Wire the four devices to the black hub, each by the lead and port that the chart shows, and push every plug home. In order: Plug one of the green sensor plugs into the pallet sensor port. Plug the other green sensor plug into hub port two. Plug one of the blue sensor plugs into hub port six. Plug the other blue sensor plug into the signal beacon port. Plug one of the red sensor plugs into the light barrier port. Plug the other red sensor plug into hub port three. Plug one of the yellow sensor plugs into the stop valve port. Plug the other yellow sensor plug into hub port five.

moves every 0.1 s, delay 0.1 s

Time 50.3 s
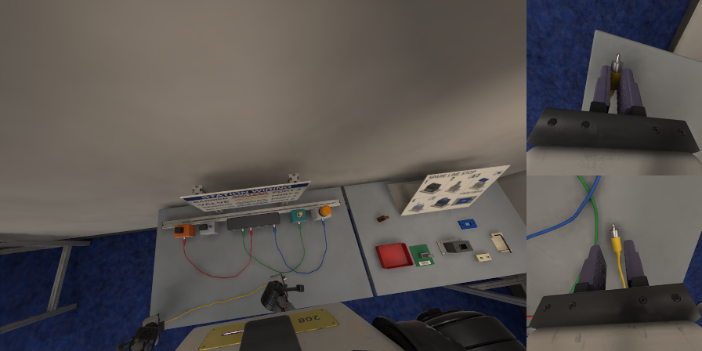C568 R521747212531595509529500404026e557649172 L373752168468594493478500598013e408634146

R500521500
R500519500
R500517500500501500500
R500512500
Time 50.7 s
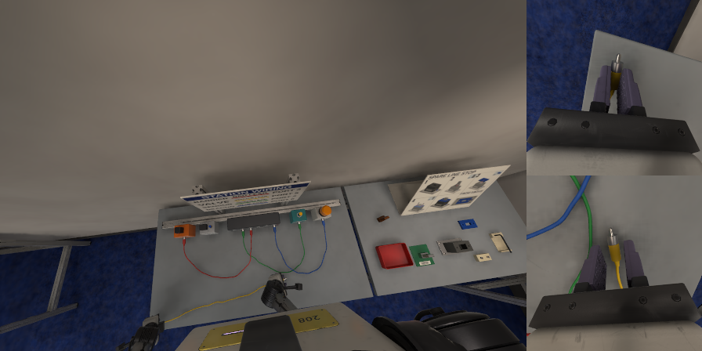C568 R521756211531595509529500404026e554652178 L373752168468594493478500597013e408634146

hold
hold
hold
R500500500500500500474
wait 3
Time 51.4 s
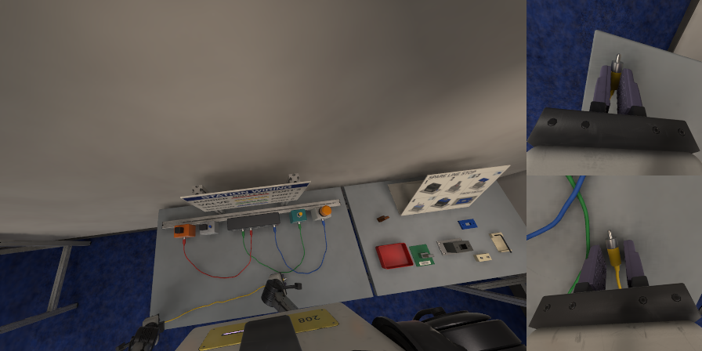C568 R521758212531595509528500404026e553653180 L373752168468594493478500597013e408634146

hold
hold
hold
hold
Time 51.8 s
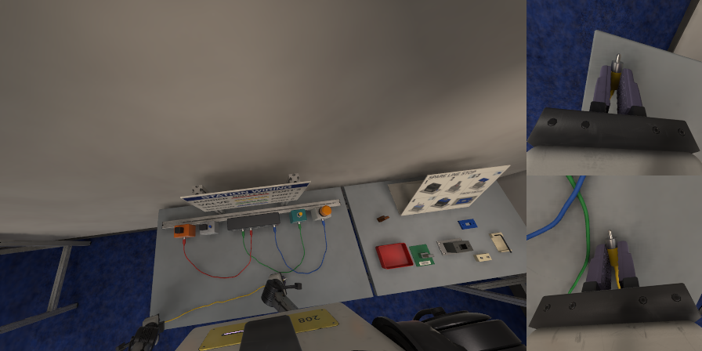C568 R521758212531595509528500404013e553653180 L373752168468594493478500597013e408634146

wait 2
R498491499500497500500 L503490501500503500500
R497482499500494500500 L506479503500507500500
R494475498500488500500e515494485 L512474507500514500500e494478481
R492473500500481500500 L519477516500521500500e494481485
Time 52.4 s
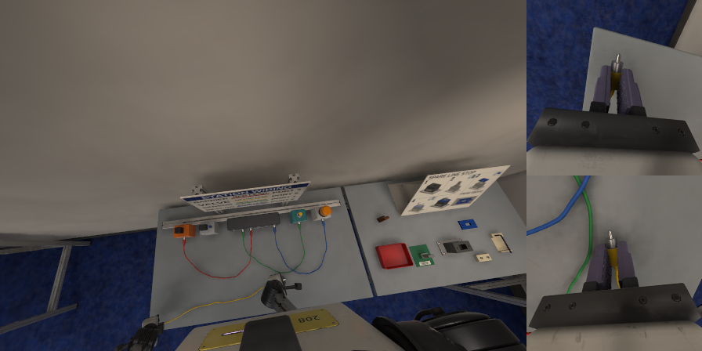C568 R520755211531595510532500405012e554651177 L375748168467594494482500598013e408630142

R491475504500477500500 L528485531500524500500e496490493
R490479509500476500500 L532491542500526500500e496500502
R490484518501476500500 L534496550501527500500e495507510
R490489526501476500500 L533498550500527500500
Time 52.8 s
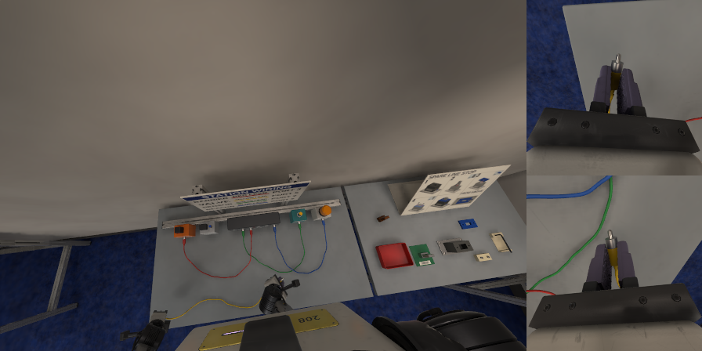C569 R517744213526595519559500419012e561650174 L385741180467594505515501599013e406625139

R490493532500476500500 L532500549500527500500
R490496536500476500500 L532500550500527499500
R491498537500476500500 L533499550500528499500
R491499535500477500500e511512530 L533499548500527500500e486514527
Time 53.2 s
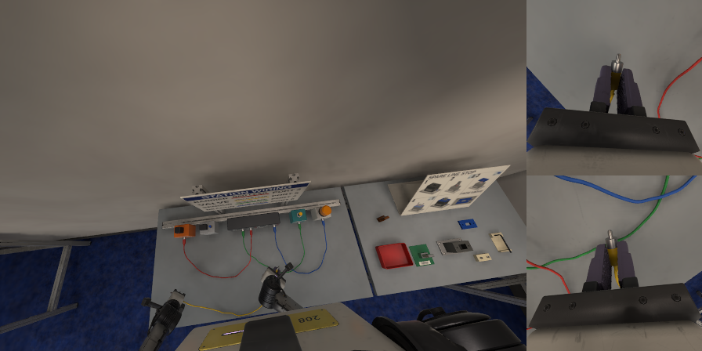C568 R512741225518595527583500445012e566653181 L399741201471594517553500585013e403631146

R491499535500477500500 L533499548500527500500
R491499536500476500500 L533499548500527499500
R491499535500476501500 L533499548500528499500
R491500535500477501500 L533499548500528499500
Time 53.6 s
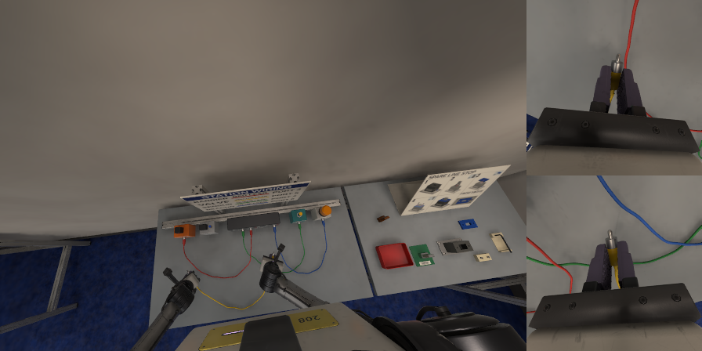C568 R508740240508594532597500477012e570658194 L412740221480594527582501558013e398637158

R492502534500477500500 L531500548500527500500
R492503534500479500500 L527502548500525500500
R493506532500487500500e500504534 L520506544500518499500
R495509530 L511509538500510499500
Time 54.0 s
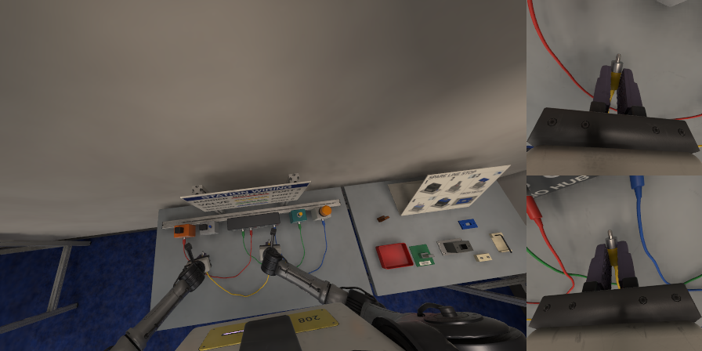C568 R505741254497594533600500509012e572660208 L425740241492594532597501522013e395643174

R496509525 L503510530
R497507518 L500509522500501500500
R499504510 L500505512
hold
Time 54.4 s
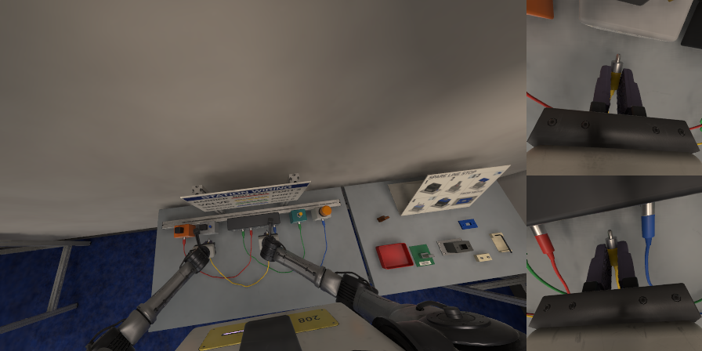C568 R503744265496594533599500513012e569661218 L428744255496594533599500513013e397648186

hold
hold
hold
R499500504 L499500504
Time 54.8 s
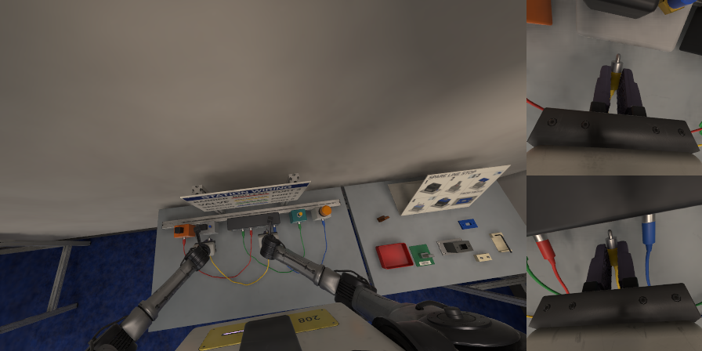C568 R503744266496594533599500513012e568661218 L428744256496594533599500513013e397648187

R499500507 L498500507e497500509
R499500509 L499500509
R499500507 L499500507
R499500505 L500500506
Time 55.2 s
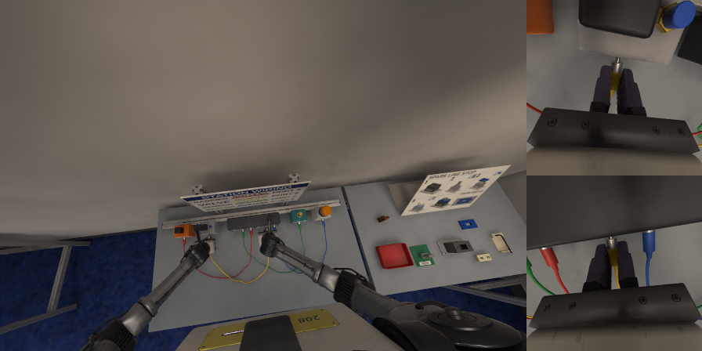C568 R502745269496594533599500513012e568661220 L427745258495594533599500513013e397648190

R499499507 L499499507
R498498511501500500500 L498498511501500500500
R498498515502500501500 L498497515502500500500
R497497520503500501500 L497497520503500500500
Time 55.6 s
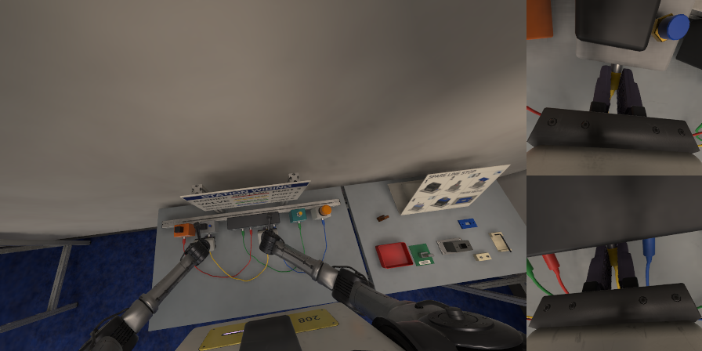C569 R502744270496595532599500513012e567661221 L427744260496595532599500513013e397648192

R496497524 L497496523
L497496523504500501500
R497496520504500501500 L497496519
hold
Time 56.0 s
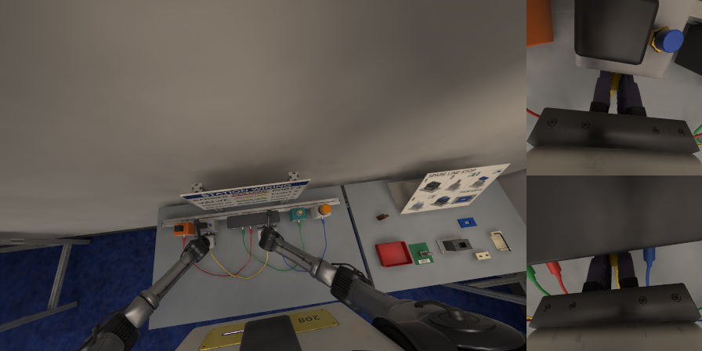C569 R502744272496595532599500513012e566661224 L427744262495595532599501513013e397648194

hold
R498497513503500501500 L498497512502500500500
R499498506502500501500 L499498506501500500500
R499499501501500500500 L499499501501500500500
R500499498500500500500 L500500498
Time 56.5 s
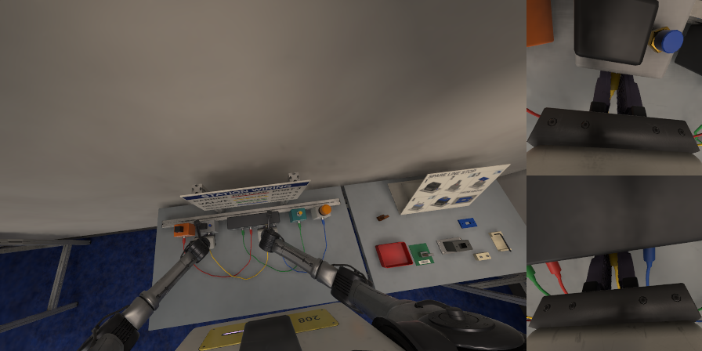C569 R502745272496595532599500513012e566661222 L427744261495595532599500513013e397649193

R500500497 L500500497500500500500
hold
hold
L500500499
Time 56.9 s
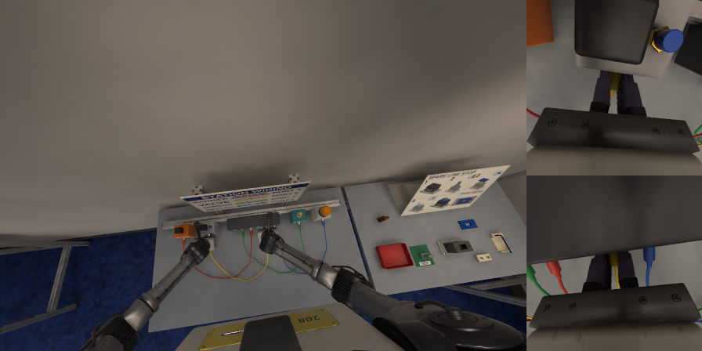C568 R502745271496595532599500513012e567662221 L427745261496595532599500513013e397649192

hold
hold
hold
R500500497499500500514 L500500499500500500513
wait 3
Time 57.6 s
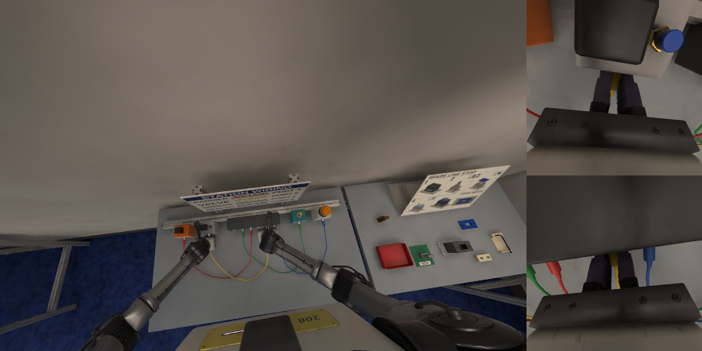C568 R502745271496595532599500513012e567662221 L427745261496595532599500513013e397649192

hold
hold
L500500500
hold
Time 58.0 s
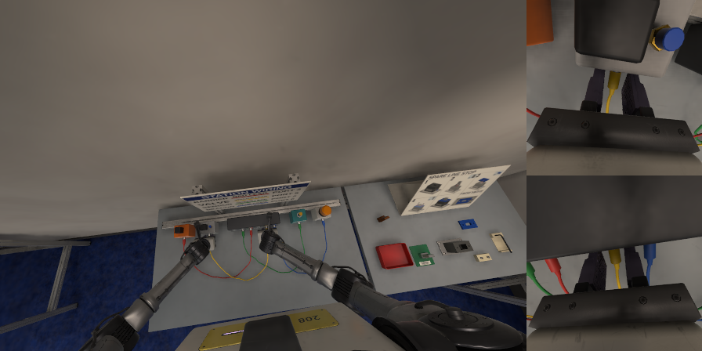C568 R502745270496595532599500513026e567662221 L427745261496595532599500513026e397649192

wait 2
R501489494 L501489493
R502478485500500500515 L502478484500500500516
R503469471 L503468470
R504464463500500500537 L505464462500500500538
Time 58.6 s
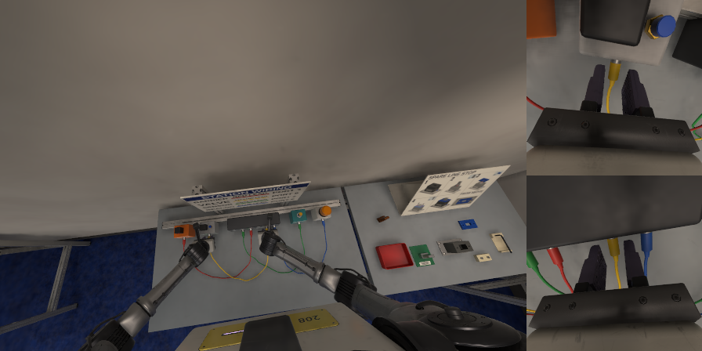C568 R503740268496595532599500513026e569661218 L427740258495595532599500513026e395647188

R506465458 L505465458
R506469458501500500540e520493470 L505470459500500500540
R504478466501500500533 L504478467500499500539
R502485478 L503485477
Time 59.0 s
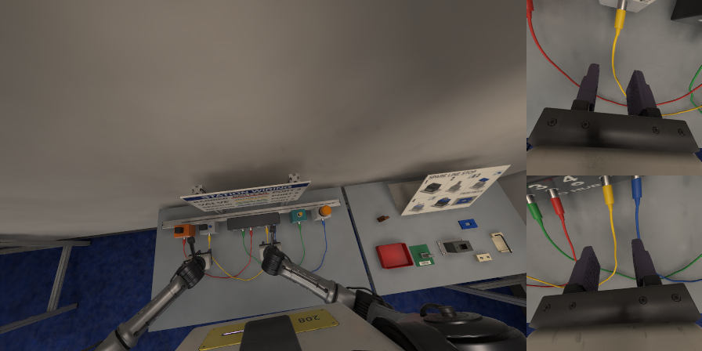C568 R505726252496595532599500513049e578659205 L430726242495595532599500513043e388638174

R501493490 L502493490
hold
R500500499 L500500500
hold
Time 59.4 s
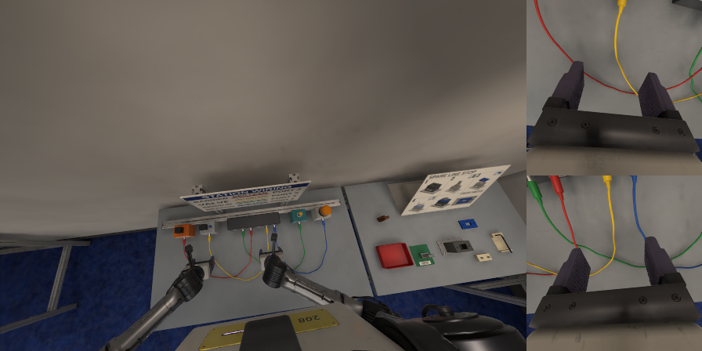C568 R506722246496595532599500513073e581657201 L430722236495595532599500514073e386635170

hold
hold
hold
hold
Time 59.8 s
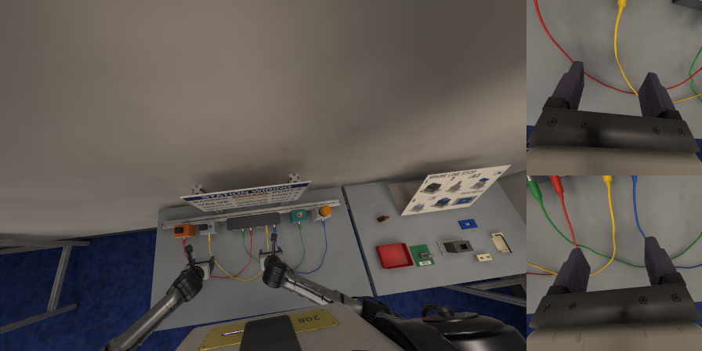C568 R506722246496595532599500513073e581657201 L430722236495595532599500514073e386635169

hold
hold
hold
hold
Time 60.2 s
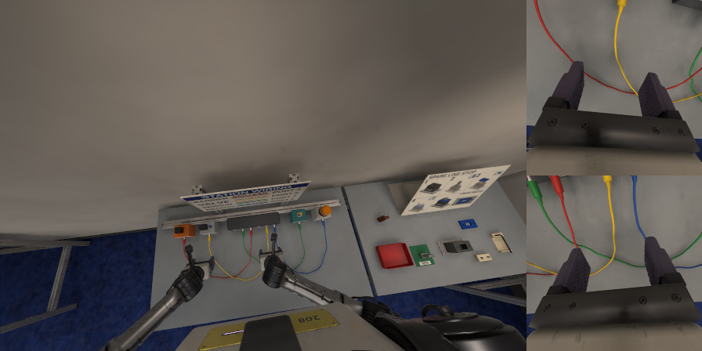C568 R506722246496595532599500513073e581657201 L430722236495595532599500514073e386635169

done
